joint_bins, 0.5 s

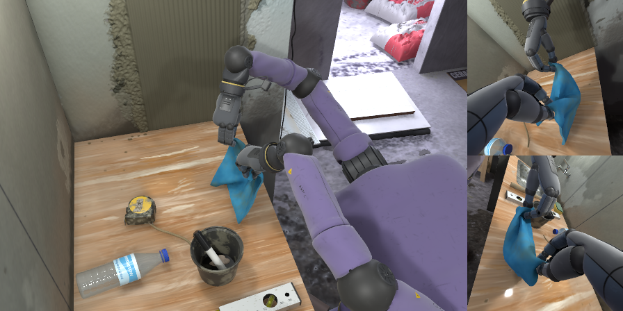R joints -16 103 69 99 126 -90 -25, 468 -391 152, 0 0 -100, 58 82 0, 0, tips 17 37 106, 26 51 106, 7 51 106. L joints 144 -18 -84 67 99 -62 43, 446 -259 153, 2 -11 -99, -62 78 -10, 0, tips 17 -36 107, 26 -50 107, 7 -50 107. Torso joints 144. Camera 668 429 933, -17 -69 -71, -97 24 0

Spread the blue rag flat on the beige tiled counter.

169 116 148 143 135 85 180 0 128 128 128 128 128 128 128 128 128 175 127 137 139 143 122 160 0 128 128 128 128 129 128 128 128 128 128
